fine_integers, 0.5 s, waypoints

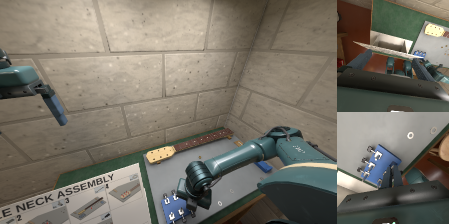R 247 -181 68, 0 1 -100, -67 -74 -1, 6. L 414 184 448, 0 0 -100, 0 -100 0, 110. Base. Head -22 32. Camera 112 -34 609, 79 -32 -53, -37 -93 0
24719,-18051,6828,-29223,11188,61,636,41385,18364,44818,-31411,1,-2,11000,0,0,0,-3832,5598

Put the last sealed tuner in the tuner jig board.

24880,-18264,6348,-29046,10851,850,0,41389,18375,44837,-31415,-2,0,11000,-3,13,1,-3833,5596
